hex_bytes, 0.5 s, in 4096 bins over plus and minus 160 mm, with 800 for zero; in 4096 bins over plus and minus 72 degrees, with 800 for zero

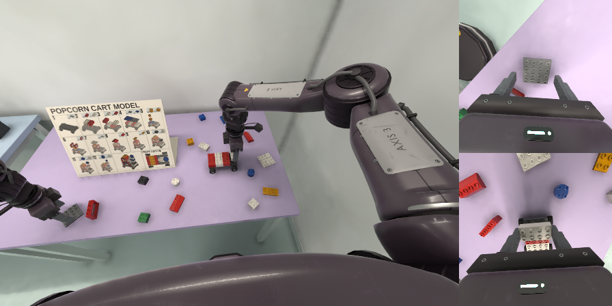R 22 576 440, 0 100 0, 12 0 -99, 63. L -602 620 199, 0 100 0, -77 0 63, 80. Base. Camera 662, 0 80 60, 100 0 0

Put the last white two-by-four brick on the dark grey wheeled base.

7F57FE92A8008008008C780080080080080080046C800800800
